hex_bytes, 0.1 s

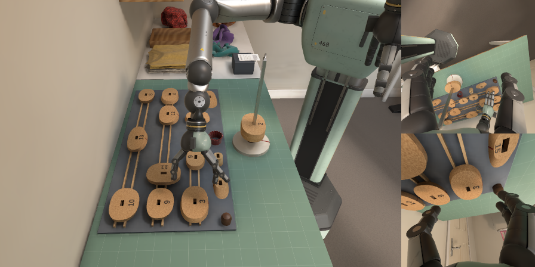R -19 660 533, -4 84 -54, 99 -5 -15, 110, tips 0 -65 145, 23 63 147, 0 62 147, -23 101 131. L 426 330 579, 11 99 -5, -44 0 -90, 126, tips 0 76 145, 23 -74 147, 0 -74 147, -23 -74 147. Base. Camera 1575, 0 67 74, 100 0 0

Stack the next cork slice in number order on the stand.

81180184580080080026580081B8008007EB8038007E2801800800800800800800800800800000800800800800800800800800800800800800800800800
